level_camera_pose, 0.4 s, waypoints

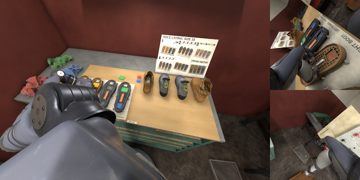R 561 278 -106, 0 100 0, 94 0 34, 96, tips 15 -12 123, 21 106 124, 4 106 125, -13 107 122, -28 104 102. L -312 586 423, 4 95 31, -99 0 13, 6, tips 17 -31 107, 18 -60 107, 7 -45 65, -10 -43 57, -21 -41 52. Base. Head 45 53. Camera 642, 0 80 60, 100 0 0
R640570224500600500594500534096t500500500i500500500m500500500r500500500l500500500 L422647356504595531401500513006t500500500i500500500m500500500r500500500l500500500 B500500500 E500500

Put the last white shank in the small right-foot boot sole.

L422645356504595531401500513007t500499500i499497500m500501508r500502507l500501505
